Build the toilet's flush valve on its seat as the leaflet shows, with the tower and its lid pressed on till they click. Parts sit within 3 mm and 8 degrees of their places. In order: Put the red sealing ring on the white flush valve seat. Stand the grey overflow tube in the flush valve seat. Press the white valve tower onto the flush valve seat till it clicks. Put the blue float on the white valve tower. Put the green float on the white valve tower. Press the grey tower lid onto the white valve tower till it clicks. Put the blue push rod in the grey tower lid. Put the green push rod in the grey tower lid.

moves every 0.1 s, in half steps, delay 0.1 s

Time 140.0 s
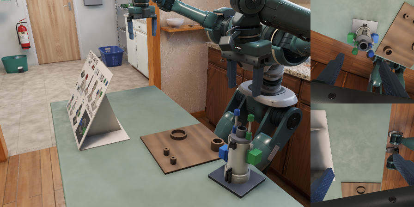C525 R484559562500600500580500559110e514526627 L556567411507600505445500584066e620540422

hold
hold
hold
hold
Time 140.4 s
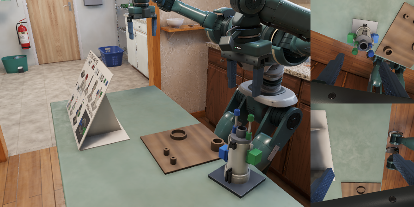C525 R484559562500600500580500559110e514526627 L556567411507600505445500584066e620540422

done
